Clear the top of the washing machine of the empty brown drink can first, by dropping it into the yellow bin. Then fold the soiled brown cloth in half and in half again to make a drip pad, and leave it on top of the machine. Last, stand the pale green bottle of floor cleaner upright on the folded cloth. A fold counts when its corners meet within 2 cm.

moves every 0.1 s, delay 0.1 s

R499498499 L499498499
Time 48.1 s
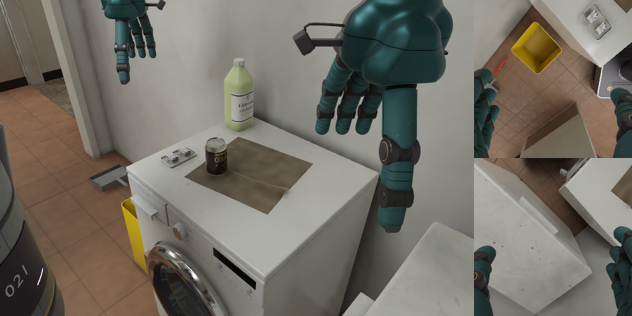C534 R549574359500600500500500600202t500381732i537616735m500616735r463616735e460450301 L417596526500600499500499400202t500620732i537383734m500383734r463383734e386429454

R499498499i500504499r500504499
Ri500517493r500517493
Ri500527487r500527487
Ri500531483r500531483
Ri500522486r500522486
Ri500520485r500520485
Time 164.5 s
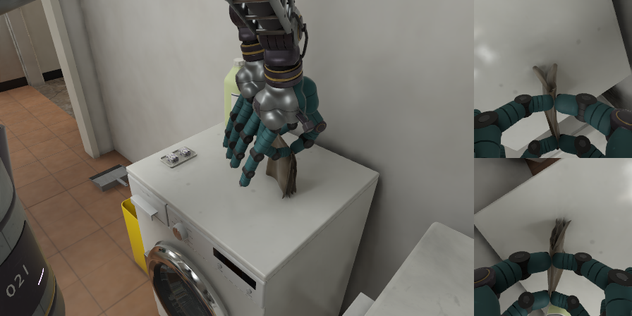C534 R537627443517597518407522470000t500483708i537645721m500511711r463645721e476491339 L529630468524597492596478517000t500517708i537355721m500489711r463355721e445455450

R477512493500499500500 L478512494500501500500
R468516490 L468515492
R465514490 L464513492499500500500
R464514490499500502500 L464514492499500502500
R466516490499500504500i500499501m500496498r500499501 L466517492499500504500m500503498
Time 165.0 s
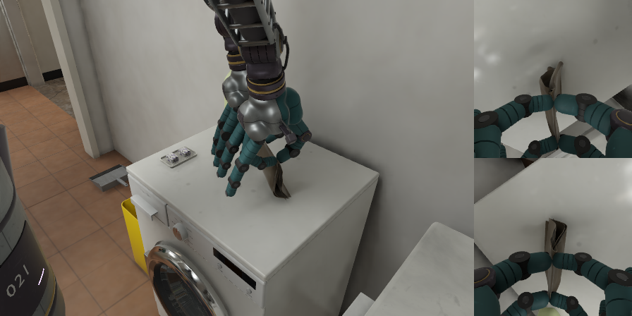C534 R526634440517597519408523469000t500483708i537645721m500511711r463645721e474486339 L518636465524597492596478517000t500517708i537355721m500489711r463355721e442455453

R470521490498500509500t500503499i500497502r500497502 L469521492498500508500i500501501m500504498r500501500
R473525491496500513500i500494504r500495503 L472523493497500512500i500502501m500503498r500502501
R475526492496500515500i500493504 L475524494496500515500m500504498e529522490
R475526493496499515500i500494503r500495503 L474524494497500515500t500497499i500503502r500502502e530525490
R474525492497500514500i500496502r500495503 L473523494497500514500i500504502r500504503
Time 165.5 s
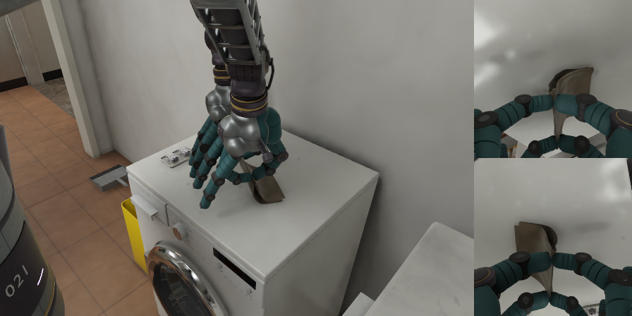C534 R510645436503599515405508469000t500483708i537640724m500511711r463641724e477493338 L502647461510599487598492518000t500517708i537357722m500489711r463357722e448460453

R474522492498500512500t500503498i500498501 L473521494498500512500i500504503r500505503
R475517492499500507500r500497501 L474516494i500503502
R477512493500500503500i500499501 L478511494r500501500
R481506494 L481506496
R486503494i500499501 L485503497t500497498i500502501r500501501
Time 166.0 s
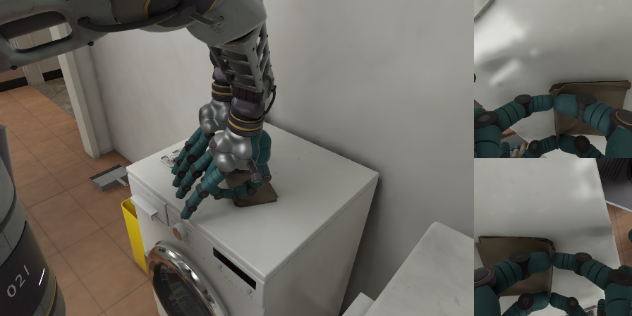C534 R497657433487599511405491469000t500483708i537636726m500511711r463635727e481505337 L489658458494598484598509518000t500517708i537361725m500489711r463362725e456468451

R493501496 L492500498500500501500r500502501
Li500503501r500503502
hold
hold
hold
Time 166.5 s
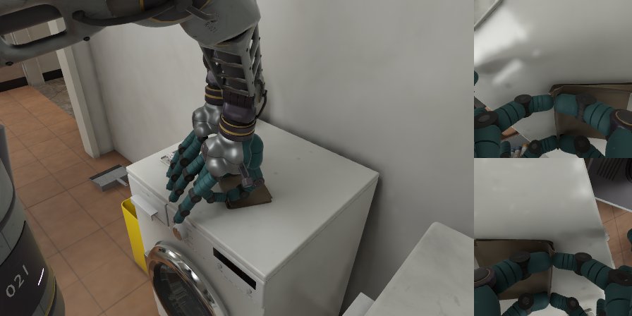C534 R494658432487599511405491469000t500483708i537635727m500511711r463635727e481504337 L485659457493598484598510518000t500517708i537365727m500489711r463364727e456468451

hold
Rt500500499i500507496m500499499r500508496 Lt500500499i500492496m500501498r500493496
Rt500495499i500520487m500507499r500518489 Lt500505499i500482489m500493499r500480487
Rt500492500i500523484m500511500r500521486 Lt500508500i500479486m500489500r500477484
Rt500492500i500520485m500511500r500520484 Lt500508500i500480485m500489501r500480485
Ri500512490r500513489 Li500487489r500489491
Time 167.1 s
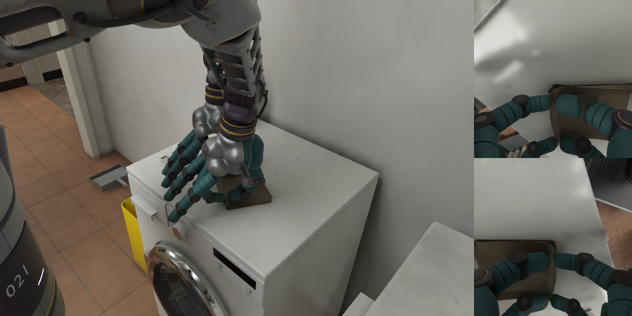C534 R494658432487599511405491469009t500479707i537653716m500516710r463651717e481504337 L485659457493598484598510518009t500521707i537349717m500484710r463347716e456468451

Rt500498500r500507494 Lt500502500i500493494
Ri500501499 Lr500499499
R498497499t500498500i500503497m500502500 L498497499t500502501m500499500
R493493499500500501500t500493500m500507500 L494494498t500507500m500493499r500498498
R489488498 L489489497t500507500m500493500
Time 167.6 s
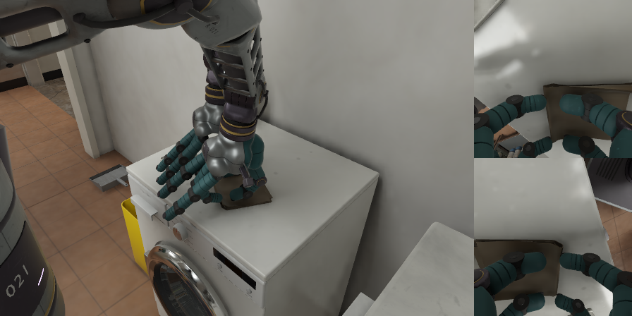C534 R494658432487599511405491469021t500474707i537662709m500523710r463664706e481504337 L485659457493598484598510518021t500526708i537336706m500477711r463338708e456468451

R488481497 L487481497
R490474495 L488474499501500499500r500497497
R495468486497501497500 L491468509504499498500m500499500
R502465477495503494500 L492464517506501497500e481472489
R504471471495508495500 L495459514505518497500e477472491
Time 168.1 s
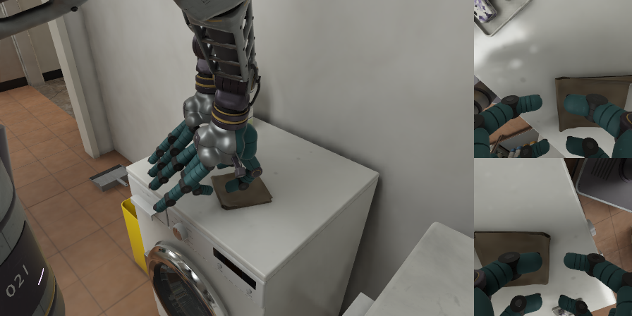C534 R490648429488599510405492470034t500468707i537662709m500530710r463664706e479494334 L480650458496599486598507518034t500532707i537336706m500470711r463338709e449458449

R504481468496514499500 L497456507502536498500r500496496
R505487467497516500500 L501454502501546499500
R506487468497516500500t500498500m500502500 L501455503500548500500t500502500m500498500
R504486469497516500500t500493501m500507501 L501455506500547500500t500507502m500492502
R504486468496516500500t500489509m500511511 L502456509500547499500t500511510m500490511
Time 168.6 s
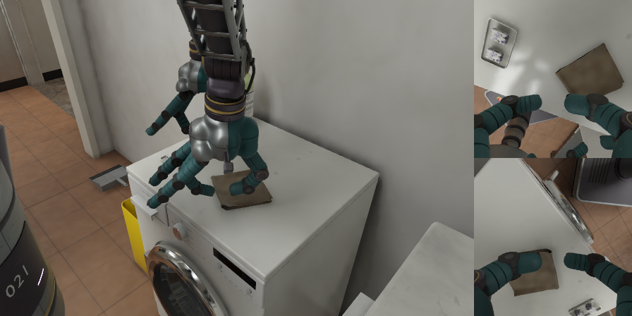C534 R493638414495600507400496493034t500468707i537662709m500530710r463664706e474477327 L479628463496600493591501459035t500533708i537336706m500470711r463339710e433443446

R504486469497516500500t500484523m500514521 L503457513500547499500t500516523m500489520
R504486469497516500500m500507516 L504459517500547500500t500518521m500489516
R504487468497516500500t500493512m500505510 L507462523500546500500t500518513m500481512
R505486468496515500500t500495505 L508467528499546500500t500519504m500479505
R505487470497514500500t500499501m500502502 L509474534499545499500t500518500m500479503
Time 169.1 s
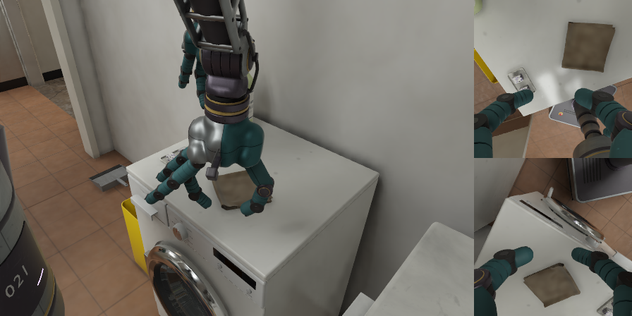C534 R495632398498600505403497523068t500450730i537662709m500546731r463664706e469466320 L481607471496600498528499404079t500556732i537336706m500450732r463339710e416434447

R504488473497514500500t500502498 L509480537500545499500t500515498m500484500e494507517
R502490476497512500500 L509485537500543499500m500490500
R502490480497510500500 L510488537500542499500
R502492484498508500500 L510490537500541498500
R501494486498506500500 L510490537501541498500
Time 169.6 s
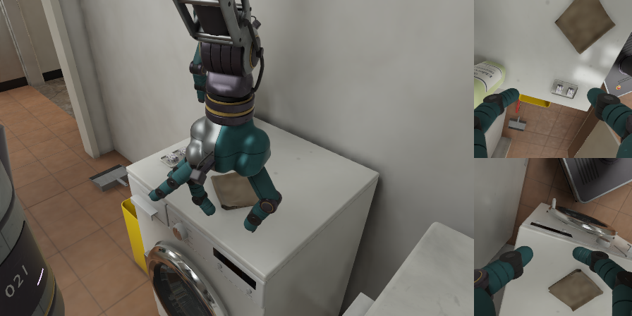C534 R498627384499600502411498546070t500450730i537662709m500548733r463664706e465458314 L486597489497600499448498415123t500577732i537336706m500426735r463339710e411437455

R500496490498504500500 L510489539502541498500
L510488542502540498500
L511487545501540499500
L513487547501540500500
L514487548502539500500
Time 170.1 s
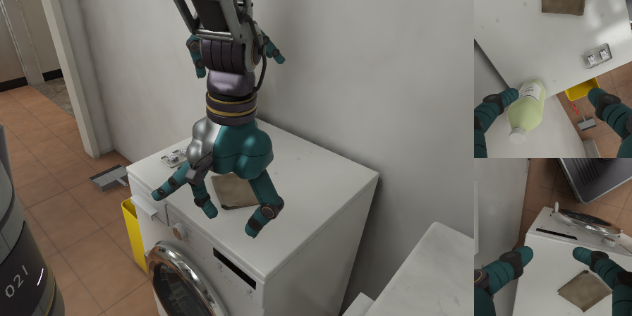C534 R498625381499600500414499552070t500450730i537662709m500548733r463664706e463456313 L492592511500600499403500476124t500578732i537336706m500425735r463339710e412443464

L513488547502538499500
R499498498 L511488543502535499500
L510490538502531499500
L509492533503527499500
L508494528503522499500
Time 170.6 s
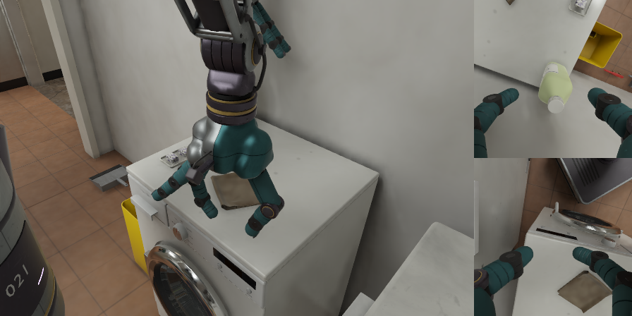C534 R499625381499600500414500551070t500450730i537662709m500548733r463664706e463456313 L499587534500600498410501544124t500578732i537336706m500425735r463339710e416455475

L506496523502518499500
L504499515502513499500
L503502509502509499500e504513508
L501501503e502508505
hold
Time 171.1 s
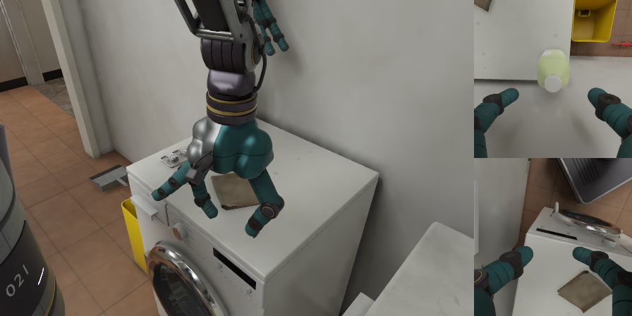C534 R499625381499600500414500551070t500450730i537662709m500548733r463664706e463456313 L503587546500600499429501570124t500578732i537336706m500425735r463339710e418463481

hold
L499497498501500500500
hold
hold
hold
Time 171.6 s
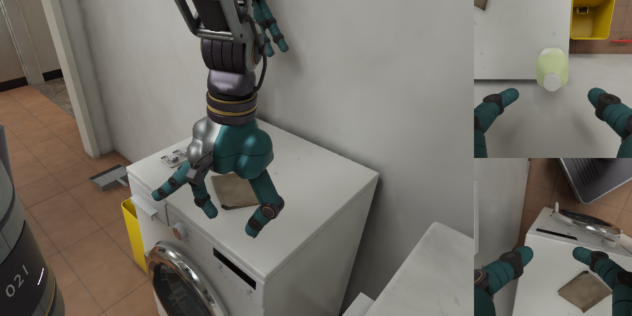C534 R499625381499600500414500551070t500450730i537662709m500548733r463664706e463456313 L503587546500600500429500571124t500578732i537336706m500425735r463339710e418463481

R498498500
R498499500
hold
hold
hold
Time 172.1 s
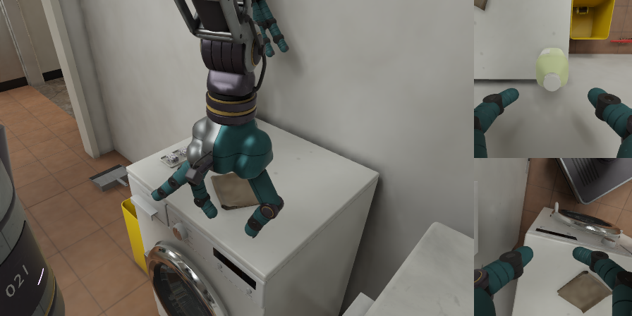C534 R498625381499600500414500551070t500450730i537662709m500548733r463664706e464456313 L503587546500600500429500571124t500578732i537336706m500425735r463339710e418463480

Lt500501500i500501501m500499500r500496496
R499498499 Lt500509503i500509508m500491502r500502502
Lt500520504i500523517m500480502r500518513
Lt500534501i500537523m500466500r500529519
Lt500531498i500530518m500475499r500536519
Li500524511m500486499
Lt500510498m500490498
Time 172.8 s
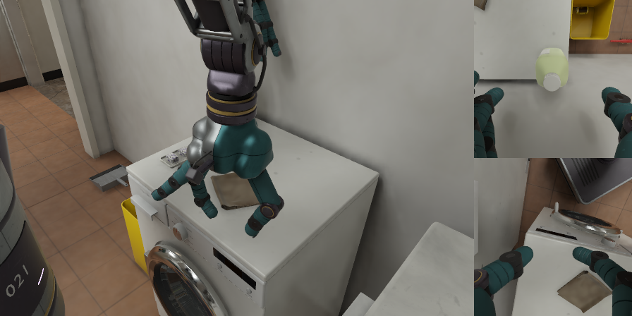C534 R498625381499600500414500551070t500450730i537662709m500548733r463664706e463456313 L503587546500600500429500571188t500609734i537370729m500393736r463372733e418463480

Lt500503499r500502499
Lt500503499
L498502498t500495499i500505500m500504500r500505500
L497514496t500489500i500510500m500511500r500510500
L497528494t500488500i500512500m500512500r500512500
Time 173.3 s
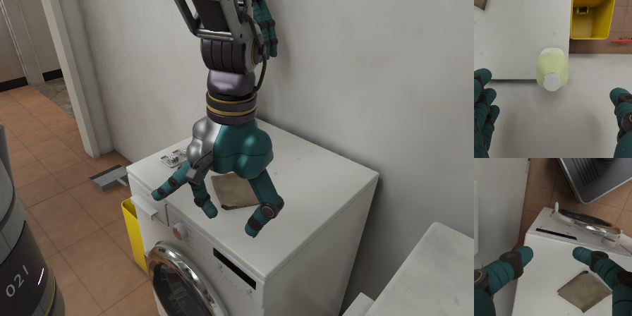C534 R498625381499600500414500551070t500450730i537662709m500548733r463664706e463456313 L503587546500600500429500571202t500617732i537384735m500385735r463385735e418463481

L497538495t500491500i500512500m500511500r500511500
L498542497t500493500i500512500m500511500r500511500
L498542498t500495500i500512500m500511500r500511500
L498539498t500494500i500511500m500511500r500511500
L499534499t500493500i500512500m500511500r500511500
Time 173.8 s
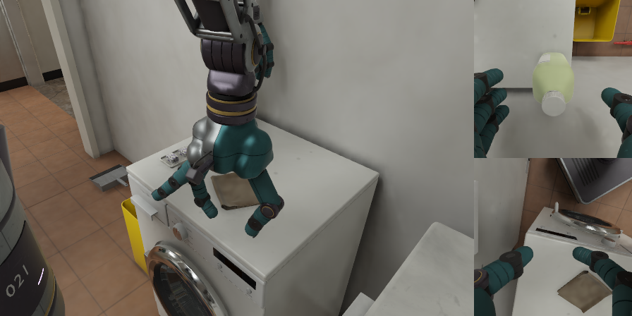C534 R498625381499600500414500551070t500450730i537662709m500548733r463664706e463456313 L502607544499600500429500571169t500602733i537405735m500405735r463404735e421470484

L499530499t500492499i500512500m500512500r500511500
L499525498t500492499i500512500m500512500r500511500
L498520499t500491499i500512500m500512500r500511500
L498514499t500490500i500505500m500505500r500510500
L498510499t500490500i500505500m500505500r500504500
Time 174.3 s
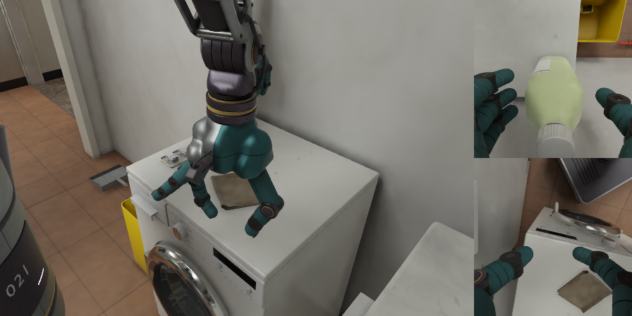C534 R498625381499600500414500551070t500450730i537662709m500548733r463664706e463456313 L502623544500600500429500571140t500591732i537423735m500423735r463421735e424478487

L499504499t500489500r500504500
Lt500489500r500502500
L499497499t500498500i500503500m500503500r500504500
Li500501500m500501500r500501500
Lt500497500i500505500m500505500r500505500
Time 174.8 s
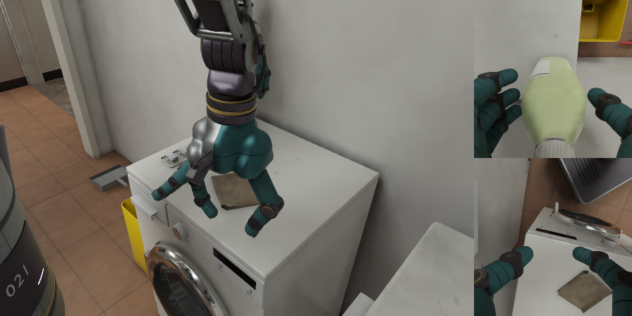C534 R498625381499600500414500551070t500450730i537662709m500548733r463664706e463456313 L502627544500600500429500571121t500578732i537428735m500428735r463428735e425479488

Lt500495500i500505500m500505500
Lt500494500i500505500m500505500r500505500
Lt500495500i500505500m500505500r500505500
Lt500495500i500505500m500505500r500505500
L499497499500499500500t500495500i500505500m500505500r500505500
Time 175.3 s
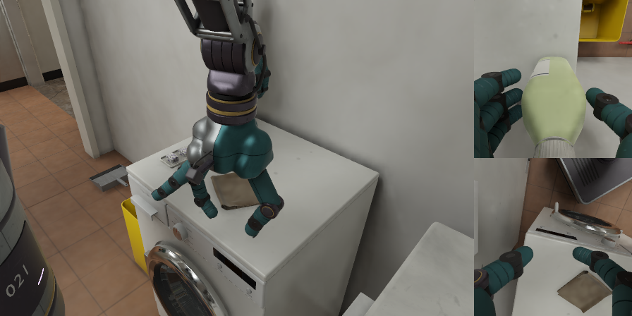C534 R498625381499600500414500551070t500450730i537662709m500548733r463664706e463456313 L502627544500600500429500571111t500574732i537434735m500434735r463434735e425479488

Lt500495500i500505500m500505500r500505500
L499498499t500495500i500505500m500505500r500505500
Lt500495500i500505500m500505500r500505500
Lt500495500i500505500m500505500r500505500
Lt500495500i500505500m500505500r500505500
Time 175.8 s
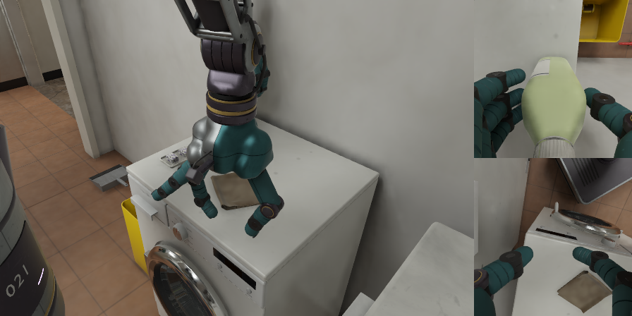C534 R498625381499600500414500551070t500450730i537662709m500548733r463664706e463456313 L502627544500600500429500570097t500567732i537442735m500442735r463442735e425480488

Lt500495500i500505500m500505500r500505500
Lt500495500i500505500m500500499r500505500
Lt500495500i500505500m500499500r500505500
Lt500500499i500505500r500506500
Lt500501500i500505500r500501500
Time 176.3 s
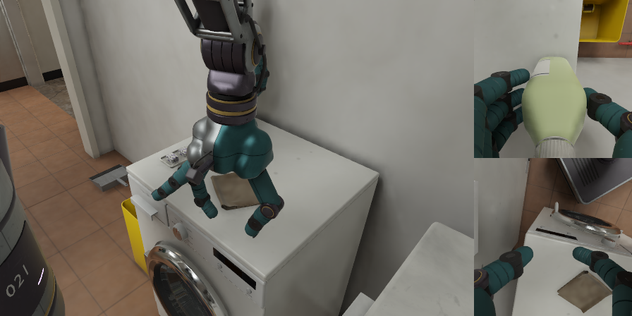C534 R498625381499600500414500551070t500450730i537662709m500548733r463664706e463456313 L502627544500600500429500570089t500561732i537449735m500444734r463448735e425480488

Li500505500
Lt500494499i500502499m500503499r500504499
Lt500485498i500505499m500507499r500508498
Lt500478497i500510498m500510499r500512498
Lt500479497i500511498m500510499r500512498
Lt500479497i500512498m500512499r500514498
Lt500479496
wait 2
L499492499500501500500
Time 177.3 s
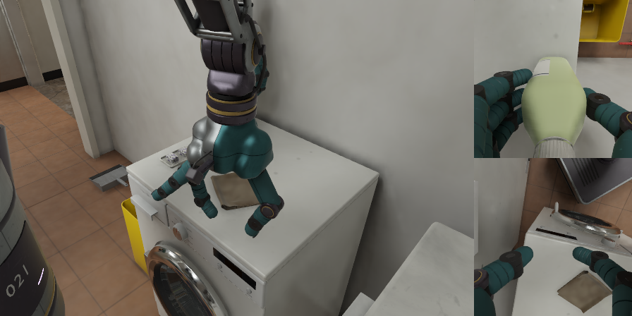C534 R498625381499600500414500551070t500450730i537662709m500548733r463664706e463456313 L502627544500600500429500570085t500559732i537453735m500445735r463450735e425480488

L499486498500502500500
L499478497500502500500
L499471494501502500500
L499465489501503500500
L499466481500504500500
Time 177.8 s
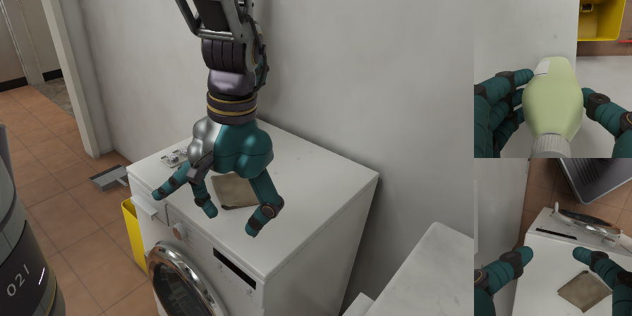C534 R498625381499600499414499551070t500450730i537662709m500548733r463664706e463456313 L502620543500600500431500573085t500558732i537456734m500445735r463450735e423476486

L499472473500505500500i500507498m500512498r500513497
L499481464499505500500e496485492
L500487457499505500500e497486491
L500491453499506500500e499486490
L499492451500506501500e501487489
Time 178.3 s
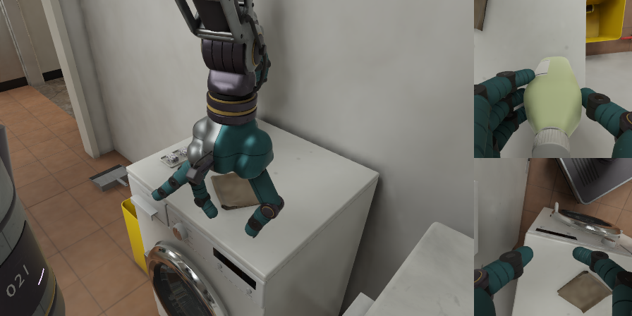C534 R498625381499600499414499551070t500450730i537662709m500548733r463664706e463456313 L502612527501600500438500578085t500558732i537457734m500445735r463450735e419464480

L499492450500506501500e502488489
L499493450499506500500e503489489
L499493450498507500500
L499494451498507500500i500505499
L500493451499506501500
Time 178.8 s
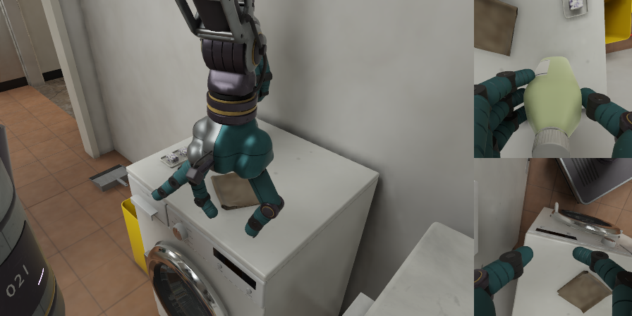C534 R498625381499600499414499551070t500450730i537662709m500548733r463664706e464456313 L502611502501600501448500585085t500558732i537457734m500445735r463450735e418454473

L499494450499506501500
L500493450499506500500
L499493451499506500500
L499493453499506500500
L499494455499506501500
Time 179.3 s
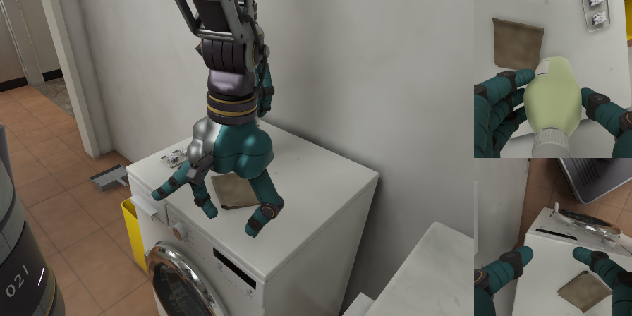C534 R498625381499600499414499551070t500450730i537662709m500548733r463664706e464456313 L503610477501600501457499590085t500558732i537457734m500445735r463450735e419448465

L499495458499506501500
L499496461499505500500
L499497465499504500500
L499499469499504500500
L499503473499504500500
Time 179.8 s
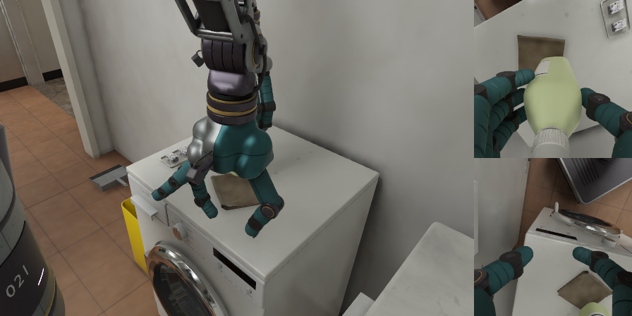C534 R498625381499600499414499551070t500450730i537662709m500548733r463664706e464456314 L503611457500600501466499594085t500558732i537457734m500445735r463450735e422445459

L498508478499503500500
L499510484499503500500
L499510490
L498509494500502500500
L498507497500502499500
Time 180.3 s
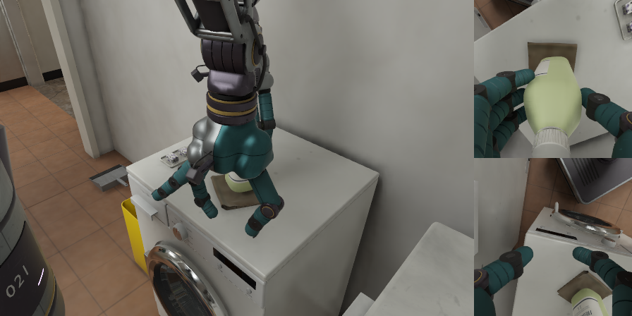C534 R499625381499600500414500551070t500450730i537662709m500548733r463664706e463456314 L503618448499600500470500595085t500558732i537457734m500445735r463450735e428448458

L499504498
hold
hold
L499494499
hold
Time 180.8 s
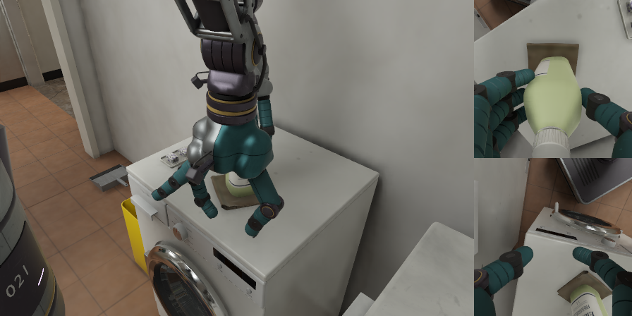C534 R498625381499600500414500551070t500450730i537662709m500548733r463664706e463456314 L503621448500600500472500596085t500558732i537457734m500445735r463450735e430450459

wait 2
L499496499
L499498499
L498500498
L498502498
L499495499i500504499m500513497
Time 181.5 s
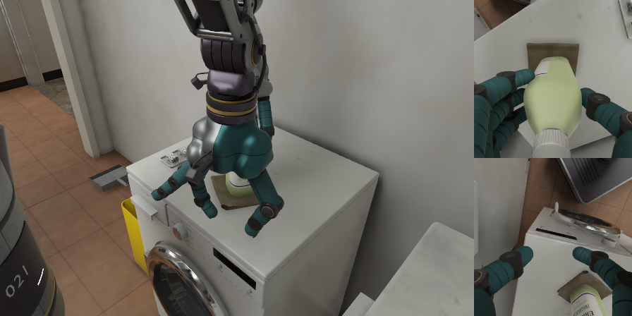C534 R498625381499600500414500551070t500450730i537662709m500548733r463664706e463456314 L503622448500600500472500596085t500558732i537457734m500445735r463450735e430450459

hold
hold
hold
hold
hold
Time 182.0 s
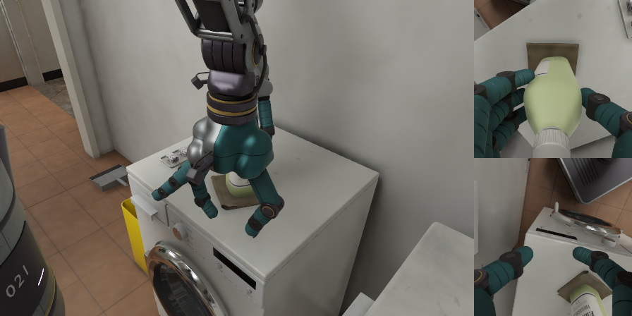C534 R498625381499600500414499551070t500450730i537662709m500548733r463664706e464456314 L503621448500600500472500596085t500558732i537457734m500445735r463450735e430450459

L499496498
L499500498t500484498i500503500m500510498r500510498
Lt500495500i500501500m500503500r500503500
Lt500501500i500499500m500499500r500499500
L498500499t500501500i500499500m500499500r500499500
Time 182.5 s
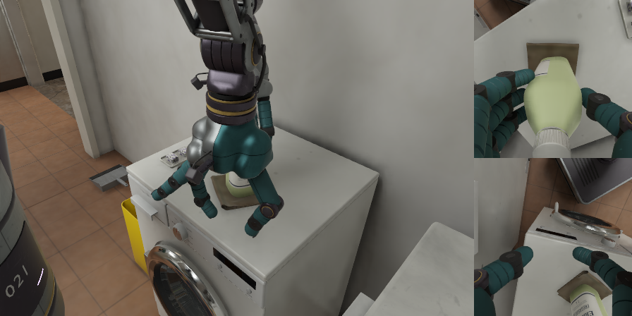C534 R498625381499600500414500551070t500450730i537662709m500548733r463664706e464456314 L503621448500600500472500596087t500559732i537457734m500445735r463450735e430450459

Lt500501500i500498500m500498500r500498500
Lt500501500i500497500m500497500r500497500
Lt500505500i500492500m500494500r500493500
Lt500512500i500481500m500489500r500486500
Lt500515500i500480501m500490500r500486500
